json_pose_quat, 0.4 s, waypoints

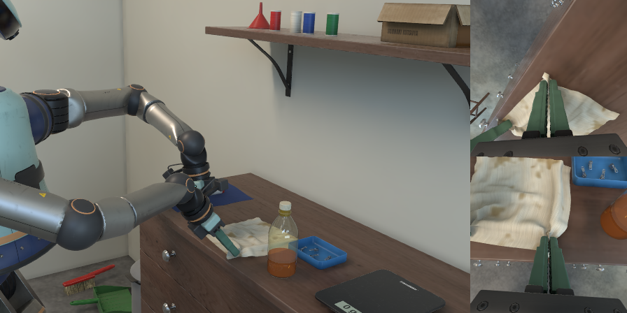R 518 213 16, 46 43 -78, 68 -73 0, 2. L 429 324 15, 21 -2 -98, 7 100 -1, 3. Camera 727 -935 581, -17 95 -28, 98 19 3
{"right": {"position": [0.518, 0.213, 0.016], "rotation": [0.122, -0.878, -0.345, -0.307], "gripper": 0.002}, "left": {"position": [0.429, 0.324, 0.015], "rotation": [0.104, 0.036, 0.994, -0.007], "gripper": 0.003}}

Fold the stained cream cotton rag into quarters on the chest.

{"right": {"position": [0.519, 0.217, 0.047], "rotation": [0.127, -0.868, -0.375, -0.299]}, "left": {"position": [0.428, 0.330, 0.046], "rotation": [0.099, 0.016, 0.995, -0.005], "gripper": 0.006}}
